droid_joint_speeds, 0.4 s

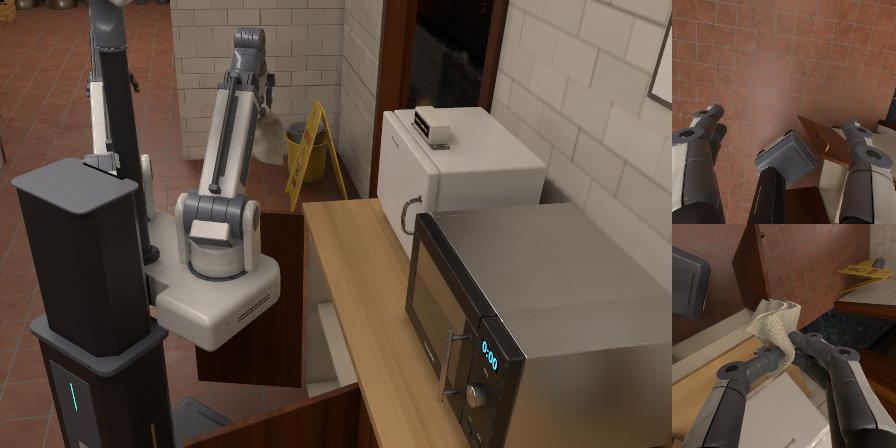R joints -25 134 18 0 -106 0, 440 14 1268, 43 20 -88, 80 37 48, 0, tips 0 -4 145, 12 12 147, -12 10 145. L joints 50 114 190 0 -103 90, 439 634 1188, 13 15 -98, 76 -65 0, 126, tips 0 74 145, 12 -73 147, -12 -73 146. Torso joints 668. Camera -868 -1055 1896, 73 46 -50, 55 -83 4

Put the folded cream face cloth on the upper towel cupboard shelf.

[0.00, 0.00, 0.000, 0.00, 0.00, 0.00, 1.00, 0.000, 0.000, 0.000, 0.000, 0.000, 0.000, 0.000, 0.000, 0.000, 0.00, 0.00, 0.000, 0.00, 0.00, 0.00, 0.00, 0.000, 0.000, 0.000, 0.000, 0.000, 0.000, 0.000, 0.000, 0.000, -0.095]
